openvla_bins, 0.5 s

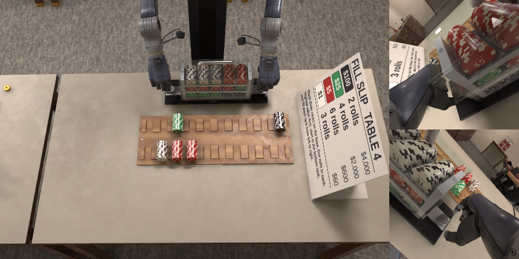R -109 -171 1467, 3 43 90, 23 88 -43, 28, tips 15 17 125, 15 76 125, 6 44 75, -10 40 66, -21 39 60. L 258 -166 1476, 3 43 90, 1 -90 43, 5, tips 1 -33 124, 30 -61 125, 6 -44 69, -10 -42 62, -22 -40 56. Base. Camera 1303, -3 -43 -90

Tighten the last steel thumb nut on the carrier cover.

128 128 128 128 128 128 73 128 128 128 128 128 128 128 128 128 128 128 128 128 128 128 128 128 129 128 128 128 53 141 137 128 115 119 128 128 128 128 128 128 128 128 128 128 128 128 128
